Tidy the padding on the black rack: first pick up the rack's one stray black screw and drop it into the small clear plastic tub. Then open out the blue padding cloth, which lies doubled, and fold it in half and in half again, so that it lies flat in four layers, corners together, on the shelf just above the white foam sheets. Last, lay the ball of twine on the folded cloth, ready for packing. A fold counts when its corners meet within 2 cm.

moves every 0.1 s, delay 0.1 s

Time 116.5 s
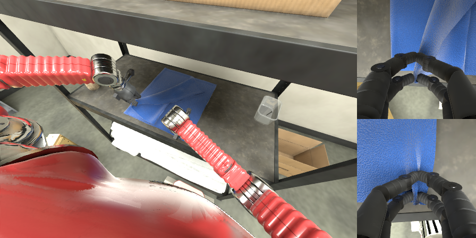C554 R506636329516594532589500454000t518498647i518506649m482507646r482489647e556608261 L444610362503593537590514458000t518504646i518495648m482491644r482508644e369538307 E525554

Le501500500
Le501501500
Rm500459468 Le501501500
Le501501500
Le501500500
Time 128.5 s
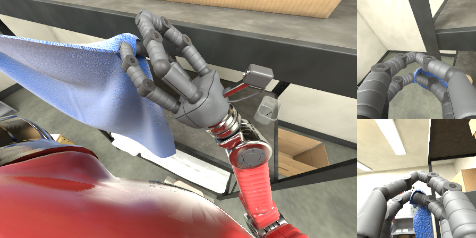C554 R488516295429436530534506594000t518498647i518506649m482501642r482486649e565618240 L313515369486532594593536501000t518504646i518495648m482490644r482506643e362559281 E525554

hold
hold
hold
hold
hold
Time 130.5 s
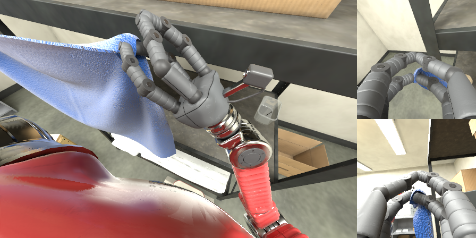C554 R488516295429436530534506594000t518498647i518506649m482501643r482486649e565618240 L313515369486532594593536501000t518504646i518495648m482490644r482506643e362559281 E525554

R504526500491497497500 L504527500498500499500
R506537499487496496500 L506538500497501499500
R506540499485496495500 L507540501497501499500
R506542500485496494500 L506543502497501499500
R506543500485496494500e520501468 L507546502497501498500
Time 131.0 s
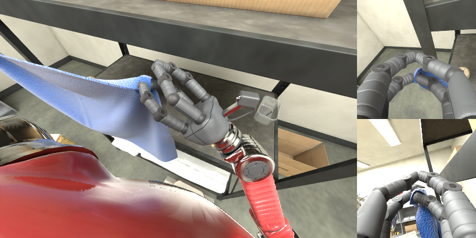C554 R491535295423450538530525592000t518498647i518506649m482502643r482486649e574620226 L316534369488537592594534499000t518504646i518495648m482490644r482507643e365570275 E525554

R508543500485496494500 L509545502496502498500
R511543499485497494500 L512544501496502499500
R515542498485498494500 L516544500497502499500e514526489
R519543496485498493500 L521544499498502498500
R523540495487499493500 L525542499498502497500
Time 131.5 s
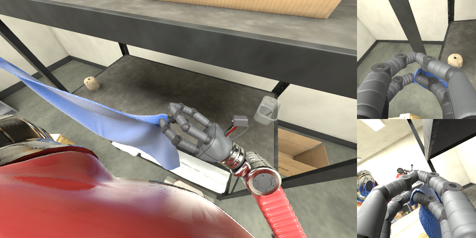C554 R497560295416471545529546584000t518498647i518506649m482502643r482486649e588617209 L323560370492543590595531494000t518504646i518495648m482490644r482507643e372584268 E525554

R526538494488500493500 L527540499498503497500
R527538494489501492500 L529539499499503498500
R527537494489501492500 L530538498499503498500
R529536495490503492500m500465474 L531537499499503497500e521524489
R530533497491504492500 L532535500499503497500e522522491
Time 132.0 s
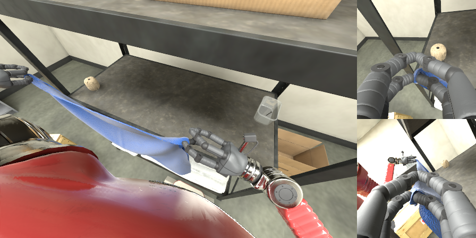C554 R512581292414493551538558572000t518498647i518506649m482502643r482486649e604607194 L339581369498545589596527489000t518504646i518495648m482490644r482507643e382597260 E525554

R532531499492507491500 L533532503499503497500e522520492
R534529501494510490500 L535530505499503496500
R534525503497512490500 L535526506500503496500
R533520505498513490500e506487479 L534522507500503496500
R531517506499513490500m500464473e499492480 L532519508500503495500
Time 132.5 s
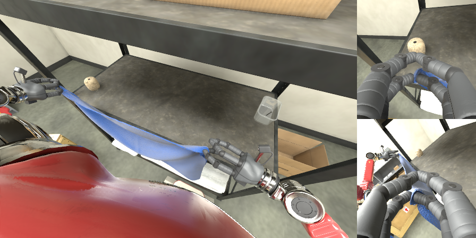C554 R530597293425512565560556558000t518498647i518506649m482502643r482486649e612597183 L358597372505546589596521483000t518504646i518495648m482490644r482507643e392606257 E525554

R530517506499513490500 L530518508500502495500
R525514505500511491500 L525514506501502497500
R519510504500509494500 L519510504501502498500
R511505502500505497500 L510505502
L503501501500500499500
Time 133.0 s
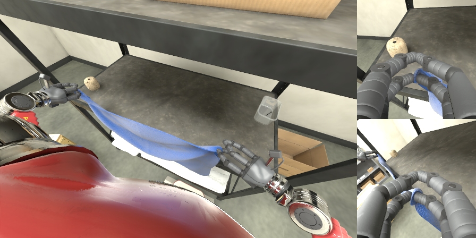C554 R542604296440521577575547546000t518498647i518506649m482503644r482487649e609596175 L370604375511545589597515481000t518504646i518495648m482491644r482507643e399611256 E525554

R501499500500501499500
R500498500
hold
hold
hold
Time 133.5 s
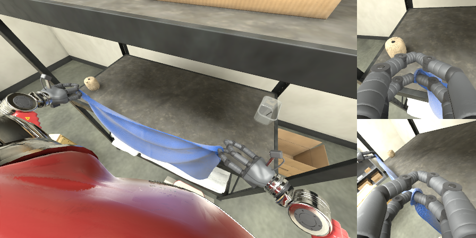C554 R542604296441522577576547545000t518498647i518506649m482503644r482487649e608597175 L370604375511545589597515481000t518504646i518495648m482491644r482507643e399611257 E525554

hold
hold
hold
hold
R505500504501504498500 L506500505500501500500
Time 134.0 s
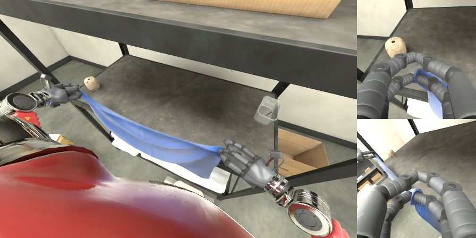C554 R542604296440522577576547545000t518498647i518506649m482503644r482487649e608597175 L370604375511545589597515481000t518504646i518495648m482491644r482507643e399611256 E525554

R511501508503507495500 L511501510500502499500e504503508
R515501510504510494500 L514502513501502499500e506504511
R517502511504511494500 L515502513501502499500e505504509
R517502511504511493500 L516502513501503498500e504503509
R517502511504511493500m500463472 L516502514501503498500
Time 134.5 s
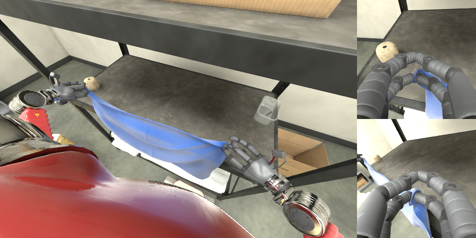C554 R550605302456522587587536534000t518498647i518506649m482503644r482487649e596603172 L377606381515544589596513477000t518504646i518495648m482491644r482507643e401612261 E525554

R517502513503512493500 L517503515501503499500
R517503514502512493500 L516502516501503499500
R516502516501512492500 L515502518501503498500
R516501518501511492500 L515502520501502497500
R516500521500511492500 L515502522501502497500e506501519
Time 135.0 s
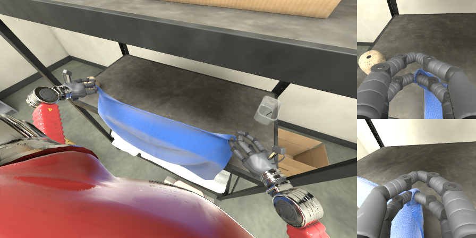C554 R559607310478523595596523517000t518498647i518506649m482503644r482487649e578613175 L386608391521542588596510472000t518504646i518495648m482491644r482507643e402612268 E525554

R516501523498511492500 L515502525501503497500e506501522
R514501525496511492500m500463471 L513502526501503497500e505499522
R513500526496510492500 L512501526502502497500
R513500527496510492500r500547465 L512500527502502497500
R513501527495510491500 L512501527501502497500
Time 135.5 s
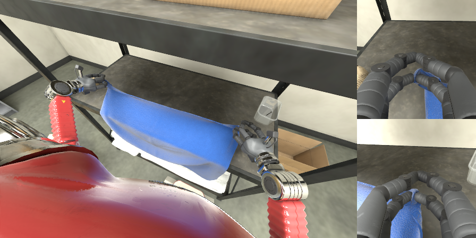C554 R568608324500530595600509497000t518498647i518506649m482503644r482487648e561621192 L394609405528538588595506468000t518504646i518495648m482491644r482507643e405612280 E525554

R513500528494510491500e478508540 L512501528501502496500
R512500526495509492500 L511502526502502496500
R511500523496508493500 L510501523502502497500e507497521
R509499518497507495500 L508500518e506497517
R505498510498504497500 L504499510
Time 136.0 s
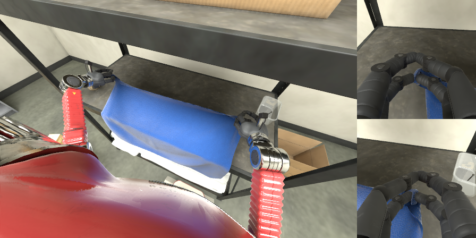C554 R574609336519537591598495482000t518498647i518506649m482503645r482487648e552624210 L400610417533535588594501465000t518504646i518495648m482491644r482507643e407610291 E525554

R502499502
R501499498500501499500 L499498499500500499500
hold
hold
R500499500 L500499500
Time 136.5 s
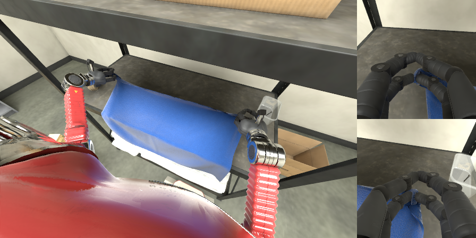C554 R575609337521537591598493480000t518498647i518506649m482503645r482487648e551624211 L400610418533535588594500465000t518504646i518495648m482491644r482507643e407609292 E525554

hold
hold
hold
hold
hold
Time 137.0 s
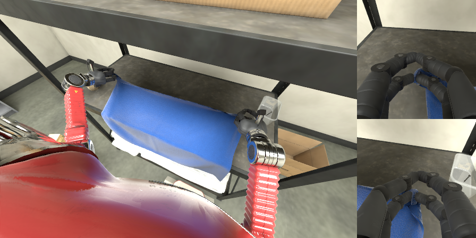C554 R575609337521537591598494480000t518498647i518506649m482503645r482487648e551624211 L400610418533535588594500465000t518504646i518495648m482491644r482507643e407609292 E525554

hold
hold
hold
hold
hold
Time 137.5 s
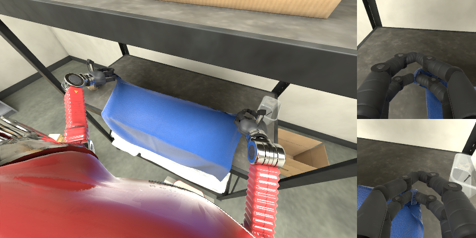C554 R575609337521537591598494480000t518498647i518506649m482503645r482487648e551624211 L400610418533535588594500465000t518504646i518495648m482491644r482507643e407609292 E525554

hold
hold
hold
hold
hold
hold
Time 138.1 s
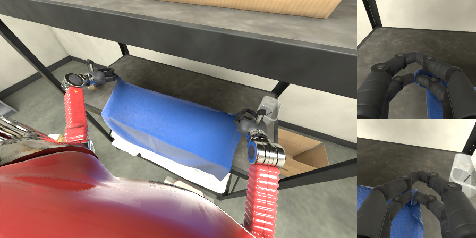C554 R575609337521537591598494480000t518498647i518506649m482503645r482487648e551624211 L400610418533535588594500465000t518504646i518495648m482491644r482507643e407609292 E525554

hold
hold
hold
hold
hold
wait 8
